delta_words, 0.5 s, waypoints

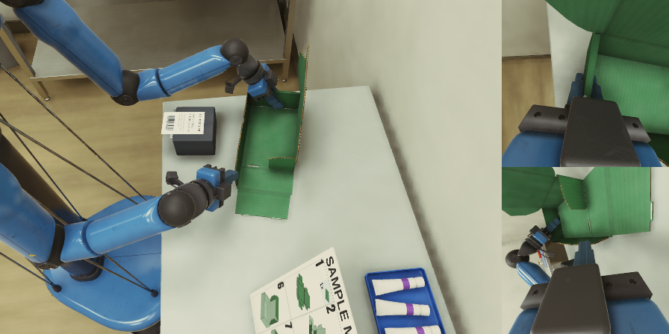R -47 863 497, 46 57 68, -6 78 -62, 0. L 85 922 787, 56 82 -6, -13 2 -99, 13. Base. Camera 1827, 0 86 52, 100 0 0

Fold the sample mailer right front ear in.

R left 30 down 21 away 2 tipaway 0 L down 1 tipaway 1 close 7 B500500500
